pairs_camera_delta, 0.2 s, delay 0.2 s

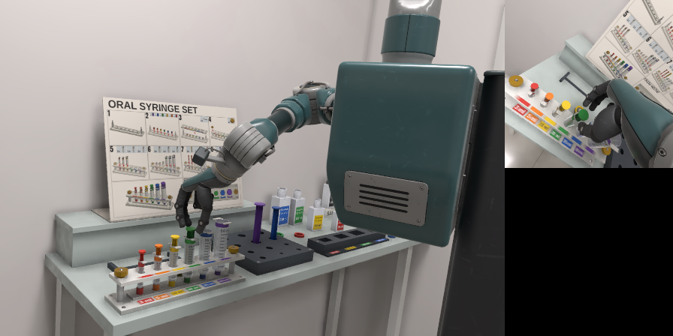R -129 121 908, -16 97 17, -75 -23 62, 29, tips 15 24 124, 24 69 125, 6 69 125, -10 40 64, -22 40 57. Base. Camera 411, 10 -98 -15

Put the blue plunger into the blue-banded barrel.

position x=+36 y=-37 z=+43 rotation rx=-0.6 ry=+1.8 rz=-0.6 grip=+5 thumb thumb_x=+0 thumb_y=-3 thumb_z=+0 index index_x=+0 index_y=+4 index_z=+1 middle middle_x=+0 middle_y=+3 middle_z=+0 ring ring_x=+0 ring_y=+0 ring_z=+2 little little_x=+1 little_y=+0 little_z=+2 | base forward=+0 left=+0 turn_left=+0.0
